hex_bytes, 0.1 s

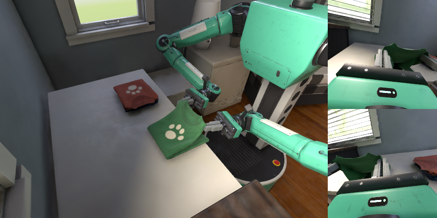R 74 534 626, -79 -18 -59, -60 -3 80, 5. L 161 529 482, -93 -17 -31, -32 2 95, 4. Base. Camera 628, 0 67 74, 100 0 0

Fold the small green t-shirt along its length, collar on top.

7B37F87CD80C81C807F177A680B7C080681B7EFF30800800800
